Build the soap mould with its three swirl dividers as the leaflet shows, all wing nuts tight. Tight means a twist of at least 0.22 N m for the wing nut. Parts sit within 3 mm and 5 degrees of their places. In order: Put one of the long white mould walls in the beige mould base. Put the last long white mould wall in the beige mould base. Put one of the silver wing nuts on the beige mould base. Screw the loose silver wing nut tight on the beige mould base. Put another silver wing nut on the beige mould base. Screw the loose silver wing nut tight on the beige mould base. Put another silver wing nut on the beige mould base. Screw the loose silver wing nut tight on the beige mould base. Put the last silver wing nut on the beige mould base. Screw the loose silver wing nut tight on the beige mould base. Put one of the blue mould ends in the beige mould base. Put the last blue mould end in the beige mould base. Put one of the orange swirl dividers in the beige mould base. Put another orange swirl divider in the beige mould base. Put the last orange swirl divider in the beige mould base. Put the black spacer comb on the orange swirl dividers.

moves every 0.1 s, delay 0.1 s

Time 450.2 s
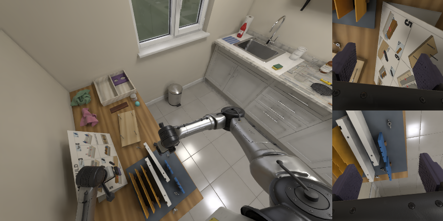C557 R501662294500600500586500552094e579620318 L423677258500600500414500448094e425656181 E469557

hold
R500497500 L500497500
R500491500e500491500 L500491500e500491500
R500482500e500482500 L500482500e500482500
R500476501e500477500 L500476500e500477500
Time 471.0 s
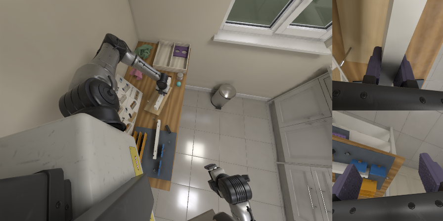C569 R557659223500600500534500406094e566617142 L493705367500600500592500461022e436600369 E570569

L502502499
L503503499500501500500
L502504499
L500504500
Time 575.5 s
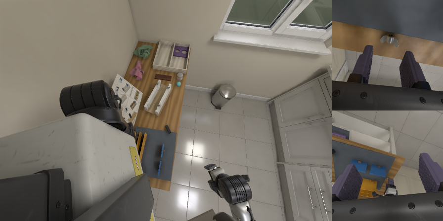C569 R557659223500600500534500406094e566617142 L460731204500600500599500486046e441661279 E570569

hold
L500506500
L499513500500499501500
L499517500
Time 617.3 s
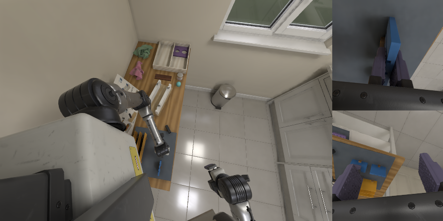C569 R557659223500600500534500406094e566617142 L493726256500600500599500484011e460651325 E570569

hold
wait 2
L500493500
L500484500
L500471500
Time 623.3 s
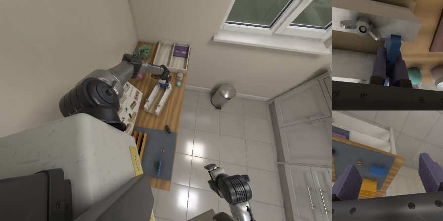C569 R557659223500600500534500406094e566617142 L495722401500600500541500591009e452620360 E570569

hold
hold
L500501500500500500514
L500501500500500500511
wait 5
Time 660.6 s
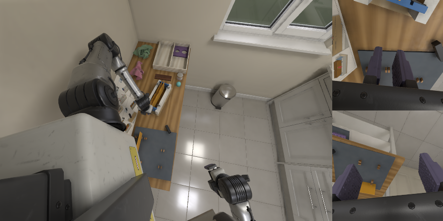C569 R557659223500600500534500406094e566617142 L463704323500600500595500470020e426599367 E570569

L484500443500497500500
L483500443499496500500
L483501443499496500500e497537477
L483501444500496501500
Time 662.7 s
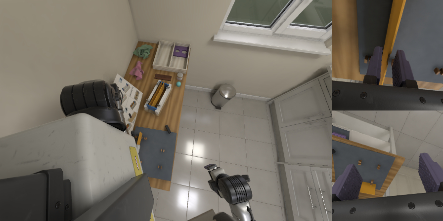C569 R557659223500600500534500406094e566617142 L444717259499600500599501484020e420641331 E570569

L501506500
hold
hold
L500499500500500500480
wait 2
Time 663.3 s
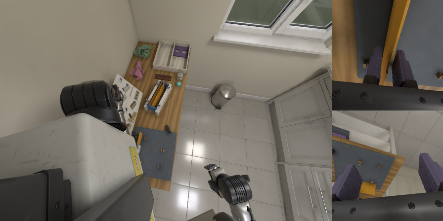C569 R557659223500600500534500406094e566617142 L445720259499600500599501484020e421642330 E570569

hold
hold
hold
hold
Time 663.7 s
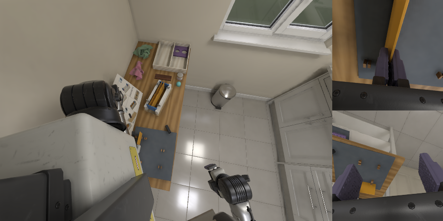C569 R557659223500600500534500406094e566617142 L444720259499600500599501484003e421642330 E570569

hold
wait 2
L500494500
L500486500
L499473500
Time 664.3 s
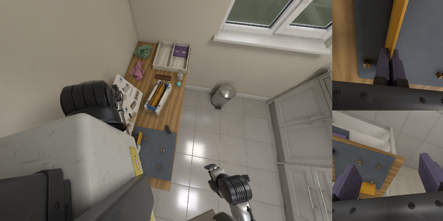C569 R557659223500600500534500406094e566617142 L445719259499600500599501484003e421642330 E570569

L500463500
L500457501
L502455503
L506455509500501500500
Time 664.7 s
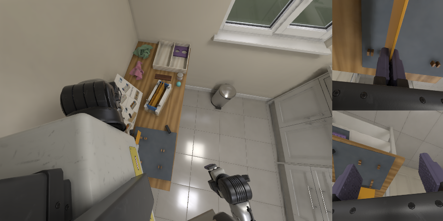C569 R557659223500600500534500406094e566617142 L444705259499600500599501484003e418639334 E570569

L512459516e506488519
L519472527500502500500
L525485537500503500500
L528494546500503500500
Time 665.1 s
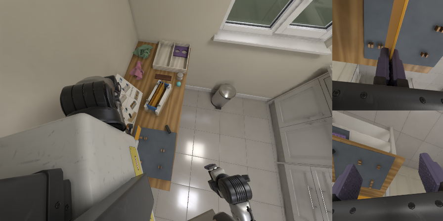C569 R557659223500600500534500406094e566617142 L449689266499600500598501482003e420633341 E570569

L527499549500503500500
L525500552500504500500
L522500553501504500500
L520500554501503499500
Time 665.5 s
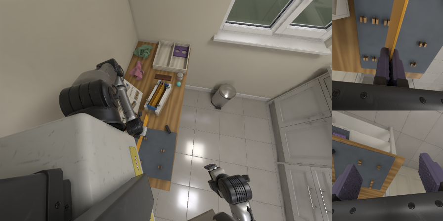C569 R557659223500600500534500406094e566617142 L459687283499600500598501478003e426619356 E570569

L518500554500503499500
L518500555500504500500
L518499555500504500500
L518499555500503500500
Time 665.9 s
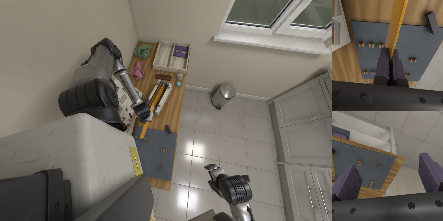C569 R557659223500600500534500406094e566617142 L467687306499600500596501473003e427601366 E570569

L517499555500503499500
L517500555501504499500
L517500555501504500500
L518500554500503500500
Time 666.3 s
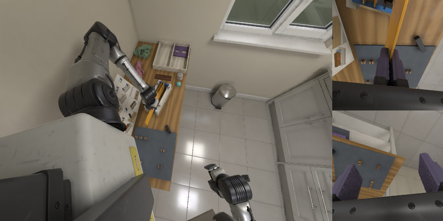C569 R557659223500600500534500406094e566617142 L475687332500600500594500467003e427588370 E570569

L518499555500503500500
L517500554501504500500
L516501552501504500500
L514508544500503500500
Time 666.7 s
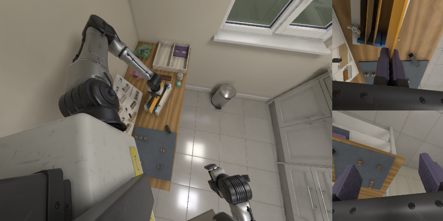C569 R557659223500600500534500406094e566617142 L483687355499600500593501462003e428583371 E570569

L511515533500502499500
L506518517
L502515506
L500509501
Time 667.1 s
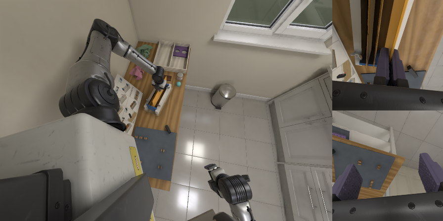C569 R557659223500600500534500406094e566617142 L488692370500600500591500460003e431588371 E570569

hold
L499500500
hold
hold
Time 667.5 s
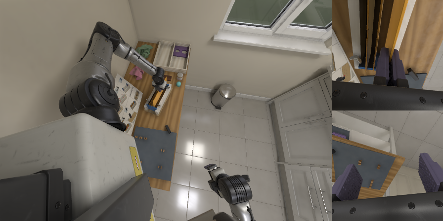C569 R557659223500600500534500406094e566617142 L488695370500600500591500459003e431589371 E570569

L499502500
L499504499
L499506499
L500506499
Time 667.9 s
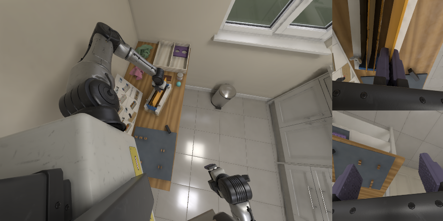C569 R557659223500600500534500406094e566617142 L487696370500600500591500459003e431590371 E570569

L500505500
L500504500
hold
hold
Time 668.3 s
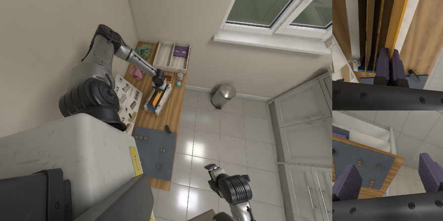C569 R557659223500600500534500406094e566617142 L487698370500600500591500459003e432592371 E570569

L500501501
L500507501
L500514500
L500523499500500501500
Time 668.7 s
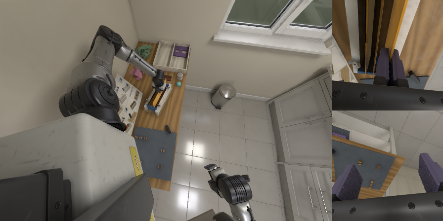C569 R557659223500600500534500406094e566617142 L487700370500600500591500459003e432593370 E570569

L500529500
L500532500
L499529500
L499521500
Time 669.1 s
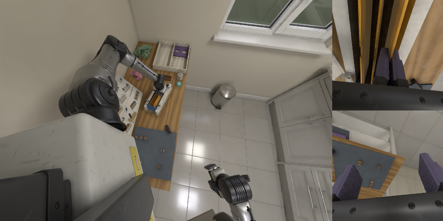C569 R557659223500600500534500406094e566617142 L487713370499600500591500459003e435602368 E570569

L500512500
L500505500
hold
hold
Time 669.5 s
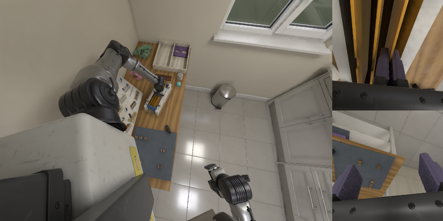C569 R557659223500600500534500406094e566617142 L487717370500600500591500459003e437606366 E570569

L500500500
hold
hold
hold
L500500500500500500514
L500500500500500500507
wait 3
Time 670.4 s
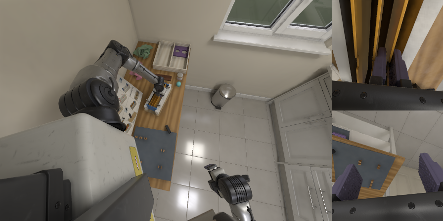C569 R557659223500600500534500406094e566617142 L487717370500600500591500459009e437606366 E570569

hold
hold
L500495499
L500487499
L501476497500501500500
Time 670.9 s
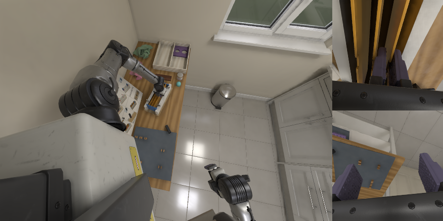C569 R557659223500600500534500406094e566617142 L487717370500600500591500459009e437606367 E570569

L502470492499503500500
L506476477498507500500
L509486463497511500540
L512495451496513500540
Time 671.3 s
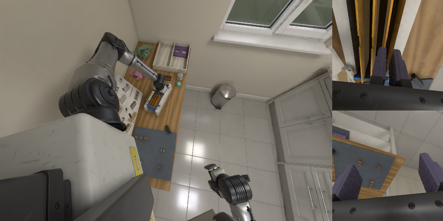C569 R557659223500600500534500406094e566617142 L488706365500600499589500455009e434598369 E570569

L513499446496515500540
L513501443496516500540
L513500443496516500540
L514500444496516500540
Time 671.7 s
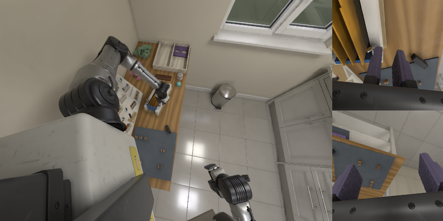C569 R557659223500600500534500406094e566617142 L493704343499600494578497437024e437604367 E570569

L514500444496516499540
L514501443495515499540
L513503445495515499536
L512510450496514498500
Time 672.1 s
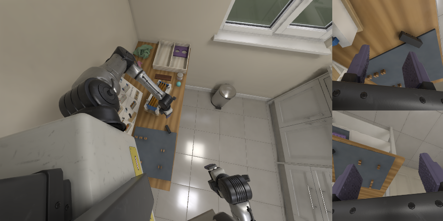C569 R557659223500600500534500406094e566617142 L499704319498599488561492421060e443614363 E570569

L510519457497512498500
L507528469498509499500
L505534480498506500500
L502535490
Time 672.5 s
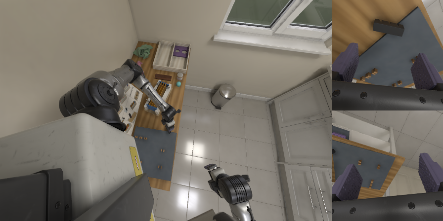C569 R557659223500600500534500406094e566617142 L504712301497599484546487412087e451626355 E570569

L501533496
L500526499
L500519501
L500510501
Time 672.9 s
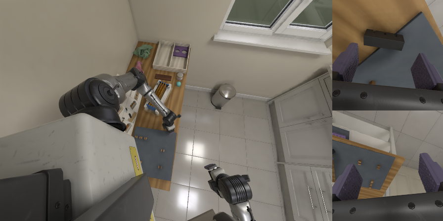C569 R557659223500600500534500406094e566617142 L504726298497599483544486411087e454633349 E570569

hold
hold
L500503500
L500508500
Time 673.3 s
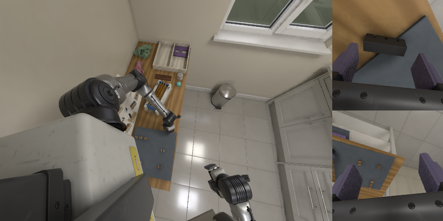C569 R557659223500600500534500406094e566617142 L504728299497599483544486411087e455634348 E570569

L499515499
L500519500
L500517500
L500512500
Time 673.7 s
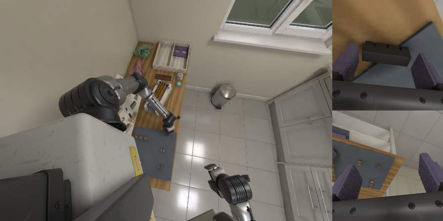C569 R557659223500600500534500406094e566617142 L504735299497599483544486411087e456637346 E570569

L500506500
L500502500
hold
L500500500500500500460
L500500500500500500460
L500500500500500500460
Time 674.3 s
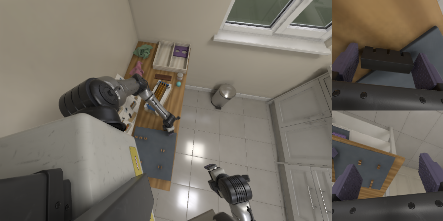C569 R557659223500600500534500406094e566617142 L504737299497599483544486411087e457638344 E570569

hold
L500500500500500500460
L500500500500500500460
L500500500500500500490
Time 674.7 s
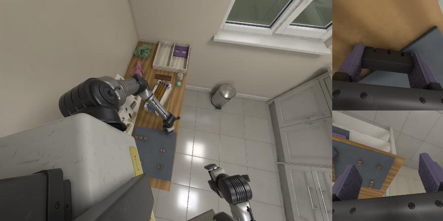C569 R557659223500600500534500406094e566617142 L504737299497599483544486411071e457638344 E570569

L500500500500500500490
L500500500500500500490
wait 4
L500494500
L500486500
L500474501
L500465501
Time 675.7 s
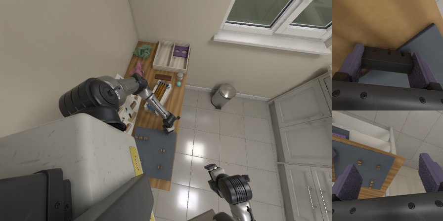C569 R557659223500600500534500406094e566617142 L504735298497599483544486411071e456637345 E570569

L500459500
L500457501
L499456505500499500500
L497457512500497501500
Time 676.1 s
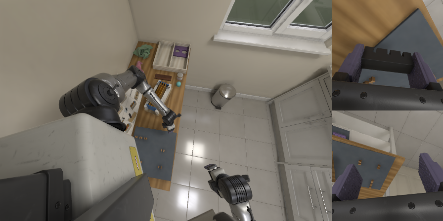C569 R557659223500600500534500406094e566617142 L504718299497599484544487411071e453630352 E570569

L493462523500494502500
L489470534500491502500
L486483545501488502500
L485493550501486503500
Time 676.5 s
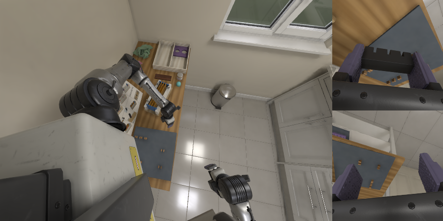C569 R557659223500600500534500406094e566617142 L502703306497599484549487414071e447618361 E570569

L484498552501486503500
L484499554502486503500
L483500554502486503500
L484500553502486503500
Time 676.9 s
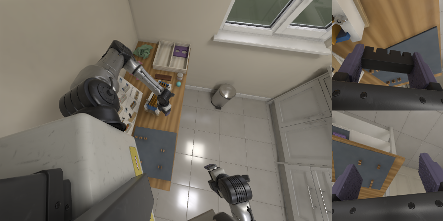C569 R557659223500600500534500406094e566617142 L495700330496599485568492427071e439605367 E570569

L484500553502486503500
L484500553502485503500
L484500553502486503500
L485502550502487502500
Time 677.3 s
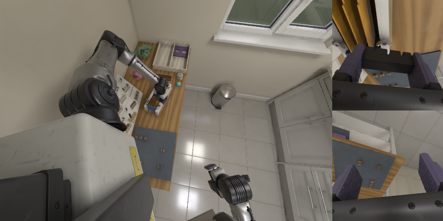C569 R557659223500600500534500406094e566617142 L488700352495599486582497443071e434596370 E570569

L488509541502489502500
L491516529501492501500
L495517515501496501500
L498515506501498500500
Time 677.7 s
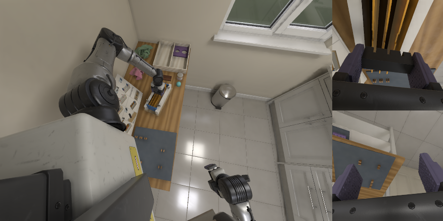C569 R557659223500600500534500406094e566617142 L483704370494599487590500457071e433595370 E570569

L499509501
L499503500500500500500
hold
hold
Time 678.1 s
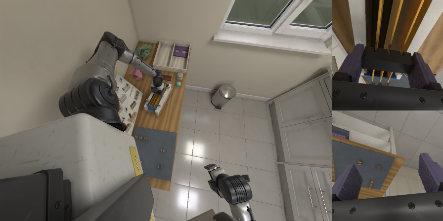C569 R557659223500600500534500406094e566617142 L482708371494599488591500459071e434598369 E570569

L501500500
L502502500
L502504501500499500500
L501505501
L500505501
